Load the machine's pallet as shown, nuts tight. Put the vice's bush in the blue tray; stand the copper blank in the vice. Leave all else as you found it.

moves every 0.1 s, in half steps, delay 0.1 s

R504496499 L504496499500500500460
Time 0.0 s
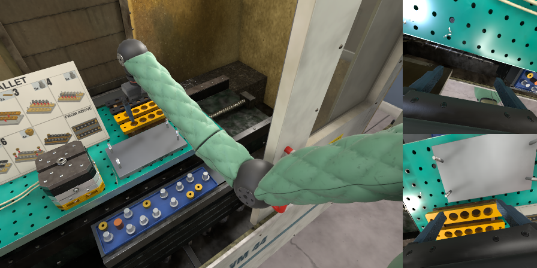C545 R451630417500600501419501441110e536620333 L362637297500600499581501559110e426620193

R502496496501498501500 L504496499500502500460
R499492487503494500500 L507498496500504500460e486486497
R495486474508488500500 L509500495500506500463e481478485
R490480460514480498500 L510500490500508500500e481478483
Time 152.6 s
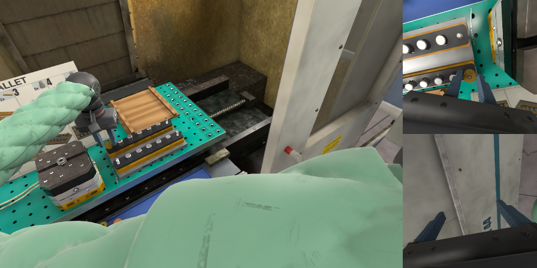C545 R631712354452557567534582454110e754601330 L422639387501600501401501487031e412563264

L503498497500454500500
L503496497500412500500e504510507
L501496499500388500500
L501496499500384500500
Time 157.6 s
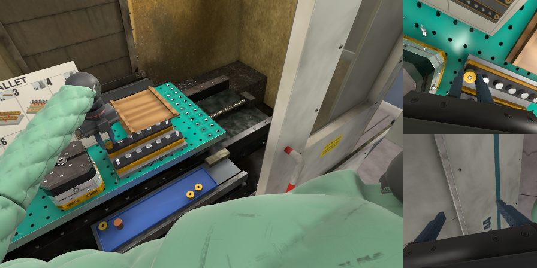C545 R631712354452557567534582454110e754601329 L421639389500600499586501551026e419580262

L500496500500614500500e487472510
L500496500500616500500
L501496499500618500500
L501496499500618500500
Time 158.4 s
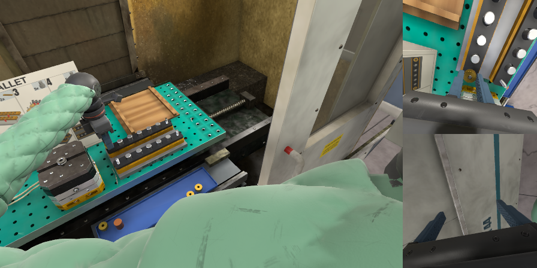C545 R631712354452557567534582454110e754601329 L423639389499600500551501414026e415571262

L501494499500618500500
L501494499500616500500
L501494499501616501500
L501494499501616501500
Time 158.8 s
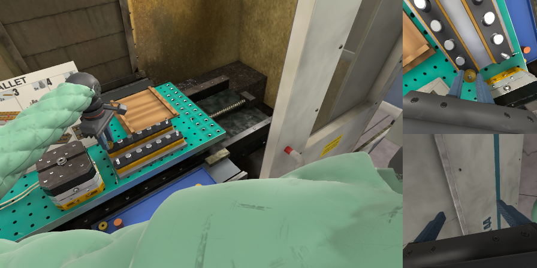C545 R631712354452557567534582454110e754601329 L423639388500600501461501408026e413566263

L501494499500616500500
L501494499500614500500e494482511
L501494499500608500500
L501494499500570500500
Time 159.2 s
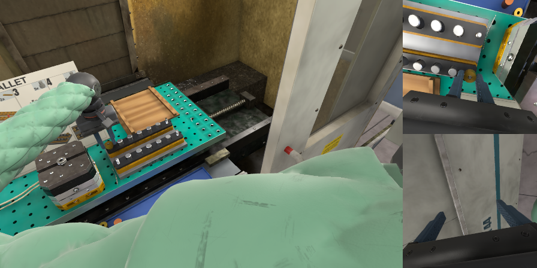C545 R631712354452557567534582454110e754601329 L423639387501600501406501467026e412563264

hold
hold
hold
L501494499500500500515
L501494499500500500506
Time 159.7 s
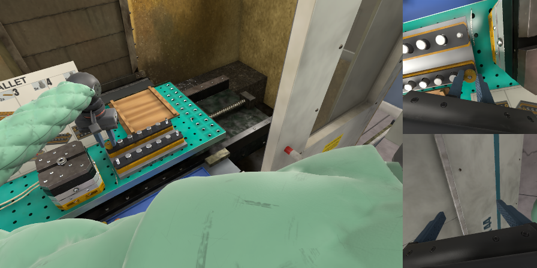C545 R631712354452557567534582454110e754601329 L423639387501600501401501487026e412562264

hold
hold
L503492497
L504482499
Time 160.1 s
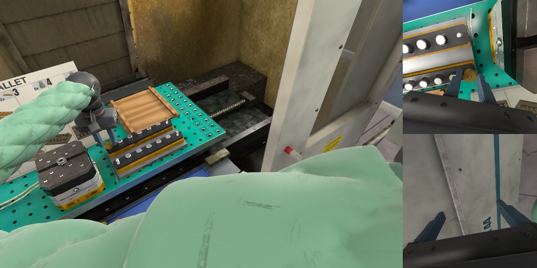C545 R631712354452557567534582454110e754601329 L422639386501600501401501487032e412562264

L514468495500492500500
L531460487500478500500
L554464476500454500500
L579476467500430500500
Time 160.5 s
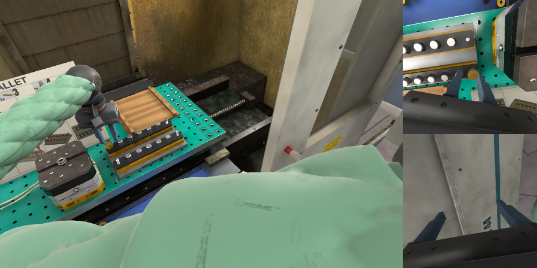C545 R631712354452557567534582454110e754601329 L427633385501600501403501477032e411561262

L591492463500414500506
L590504467500408500500
L587516467500402500500e509526495
L580520468500398500500
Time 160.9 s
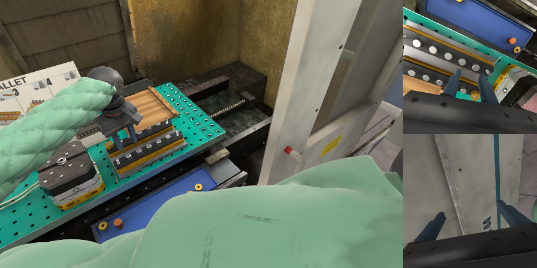C545 R631712354452557567534582454110e754601329 L445632379500600501435501424038e412564258

L572522468500400500500
L570526469499400499500
L570528469499398499500
L570532472500398500500
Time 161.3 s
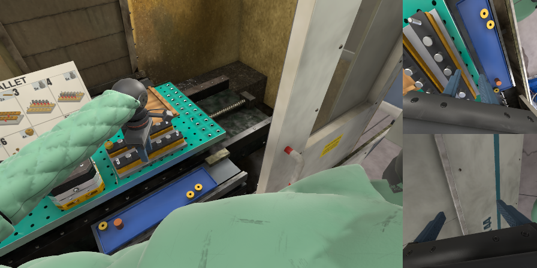C545 R631712354452557567534582454110e754601330 L462639373499600501510501400038e415572255

L569536471500398500500
L567540469500400500500
L567544469500400500500
L564552472500400500500e530556494
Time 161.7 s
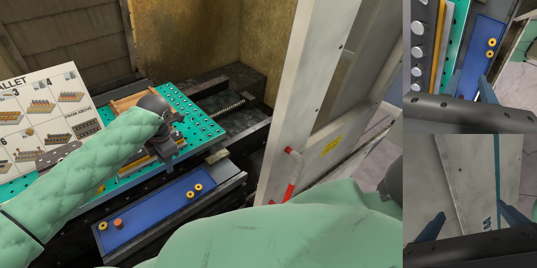C545 R631712354452557567534582454110e754601330 L475647367499600500574501432038e420584253

L562558472500404500500
L557566476500410500500
L547566480500424500500
L531558487500446500500
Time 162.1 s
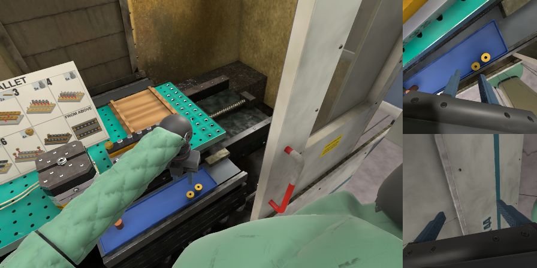C545 R631712354452557567534582454110e754601330 L486661363499600499600501490038e428596251

L517546492501468501500
L509534495501486501500
L503520497500496500500
hold
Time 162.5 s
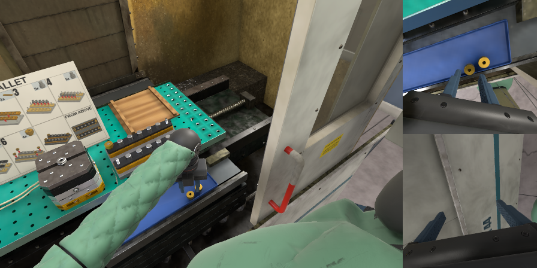C545 R631712354452557567534582454110e754601330 L488669362499600499600501505038e431601249

hold
hold
L500504497501500499500
L500514497
L500524497
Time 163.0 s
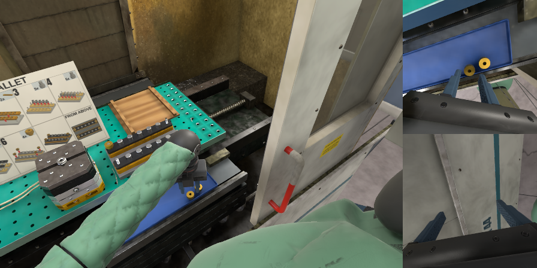C545 R631712354452557567534582454110e754601330 L488670362499600499600501505038e431601249

L499528499
L499524499
L500514500
hold
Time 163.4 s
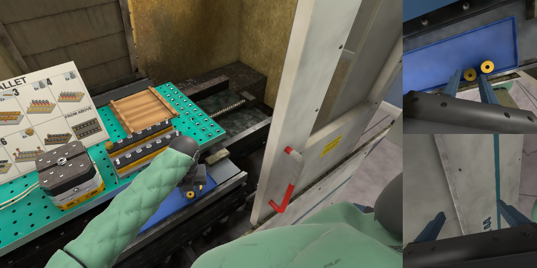C545 R631712354452557567534582454110e754601330 L488675362500600499600500505038e433603249

hold
L500498497501500501462
L500498497
hold
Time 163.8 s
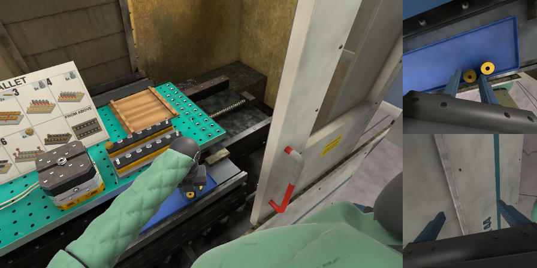C545 R631712354452557567534582454110e754601330 L488676362499600499600501505034e433603249

hold
hold
hold
L501486499
L500472500500496500500
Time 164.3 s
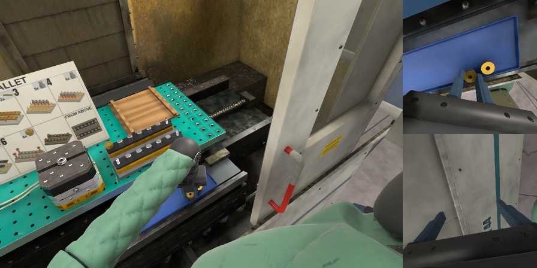C545 R631712354452557567534582454110e754601330 L488675362499600500600501505024e433603249

L496446507500480500500
L493426515500460500500
L488412531500436500500
L485412545500418500500e509514536
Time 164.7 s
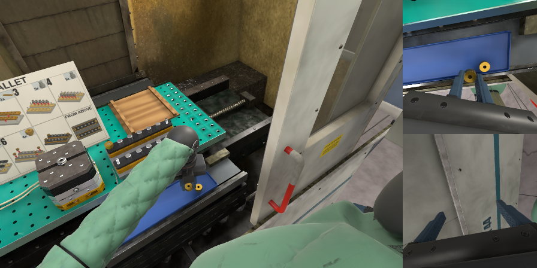C545 R631712354452557567534582454110e754601330 L486662365499600500595501532024e432603251

L480420555500408500500e517522547
L479430559500404500500e524530552
L477436563500400500500e533536557
L477438563500400500500e530528563
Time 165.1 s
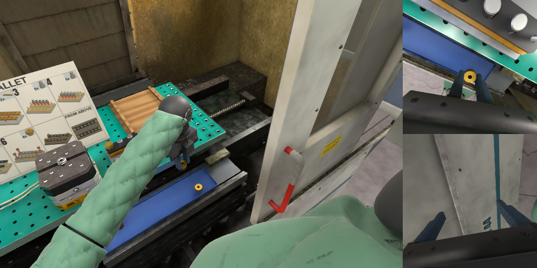C545 R631712354452557567534582454110e754601330 L481647377500600499553501585024e437608260

L476440564500400500500e505496569
L474444566500400500500e480464574
L470446570501400501500e474454577
L473452573500402500500e501482576
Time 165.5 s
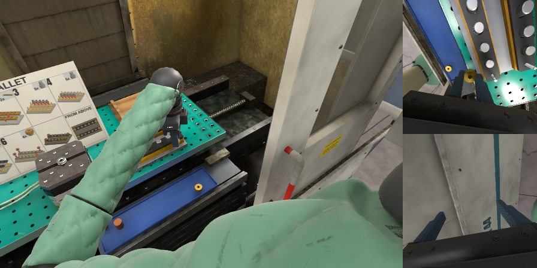C545 R631712354452557567534582454110e754601329 L477637389501600499492501600024e437606271

L474458577500404500500e529512577
L473464581501404501500e543524580
L471474580501416501500e542520576
L471486571501432501500e538512569
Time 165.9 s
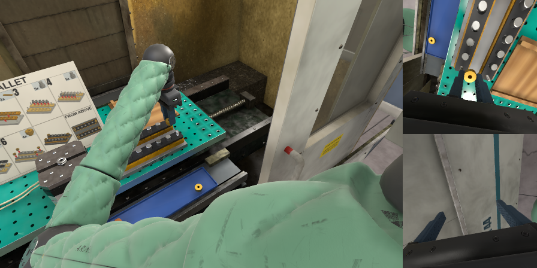C545 R631712354452557567534582454110e754601329 L471629407502600499426502567024e442607290

L476502556501450501500e530510552
L482518536501466501500
L490522518501482501500
L494516506
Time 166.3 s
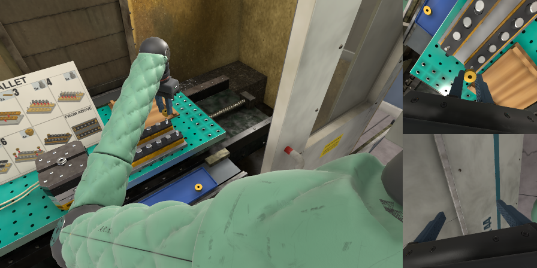C545 R631712354452557567534582454110e754601329 L467631416501600500411501545024e447609297

L497508500
hold
hold
hold
hold
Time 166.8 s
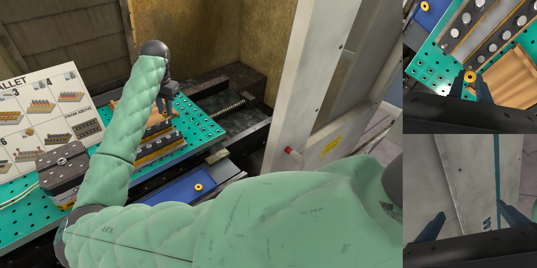C545 R631712354452557567534582454110e754601329 L467632417501600500410501544024e448609298

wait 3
L496500496
L496502496
L496506496
L497508497
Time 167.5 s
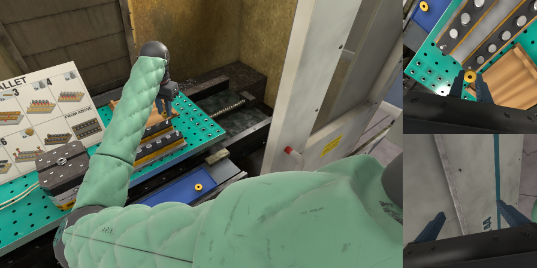C545 R631712354452557567534582454110e754601329 L467633417501600500410501544024e448609297

L499508496
L500506497
hold
L499500499
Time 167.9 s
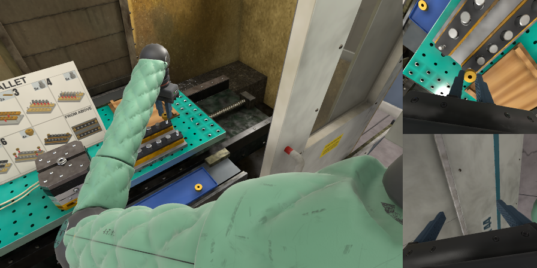C545 R631712354452557567534582454110e754601329 L467635417501600500410501544024e448610297

hold
hold
L499504496
L499512496
L499516496
